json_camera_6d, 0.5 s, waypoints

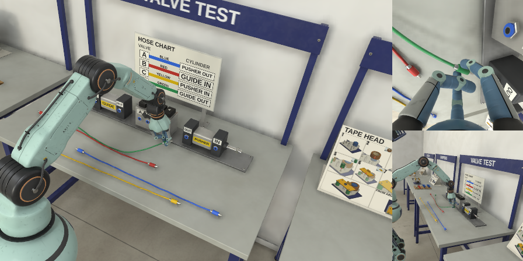R -148 49 1523, 10 75 66, 93 -31 21, 21, tips 0 24 112, 14 6 150, -14 7 150. Base. Camera 1032, 11 -79 -60
{"arm": {"position": [-0.148, 0.049, 1.523], "rotation": [-0.359, -0.591, 0.722, 0.928, -0.306, 0.210], "gripper": 0.021, "thumb": [0.000, 0.024, 0.112], "index": [0.014, 0.006, 0.150], "middle": [-0.014, 0.007, 0.150]}, "base": [0.000, 0.000, 0.000]}

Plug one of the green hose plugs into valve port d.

{"arm": {"position": [-0.168, 0.034, 1.526], "rotation": [-0.572, -0.542, 0.616, 0.819, -0.418, 0.393], "gripper": 0.006, "thumb": [0.000, 0.024, 0.112], "index": [0.009, 0.006, 0.148], "middle": [-0.010, 0.006, 0.148]}, "base": [0.000, 0.000, 0.000]}
